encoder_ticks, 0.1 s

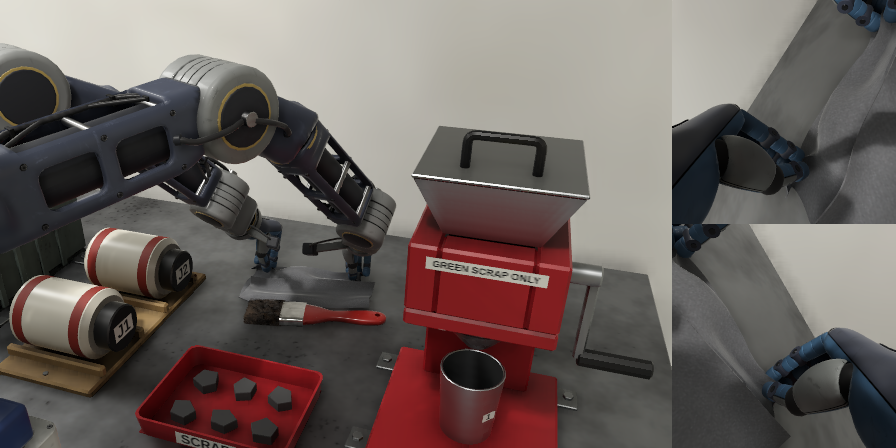R joints 26 75 0 62 -101 -30 68, 865 -346 18, 14 3 -99, 94 31 14, 0, tips 13 35 103, 18 46 106, 3 44 104, -11 40 102. L joints -29 76 2 60 -79 19 93, 849 -195 18, 10 2 -99, -99 12 -10, 0, tips 13 -30 105, 18 -42 105, 3 -42 105, -11 -38 102. Torso joints 665. Camera -31 -596 580, 85 27 -45, 30 -95 1
2339,2905,2043,2754,898,1706,2827,0,13,35,103,18,46,106,3,44,104,-11,40,102,1716,2908,2076,2733,1145,2264,3109,0,13,-30,105,18,-42,105,3,-42,105,-11,-38,102,665

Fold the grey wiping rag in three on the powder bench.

2340,2904,2044,2754,899,1706,2825,0,14,39,101,17,43,104,3,46,105,-11,45,103,1715,2908,2076,2733,1144,2263,3111,0,14,-43,100,17,-34,103,3,-39,103,-11,-39,102,665
